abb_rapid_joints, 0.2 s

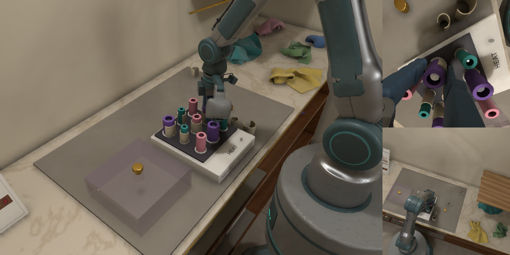R joints 25 22 125 1 32 -52, 420 -179 93, 1 1 -100, -43 90 0, 43. Torso joints 151. Camera 239 601 727, 23 -73 -65, -95 -31 1
MoveAbsJ [25.0,22.2,125.4,1.3,31.8,-51.8], vmax, fine, tool0;
g_MoveTo 42.6;
Set_torso [150.8];

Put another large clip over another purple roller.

MoveAbsJ [25.0,22.1,125.5,1.3,31.8,-51.8], vmax, fine, tool0;
g_MoveTo 52.7;
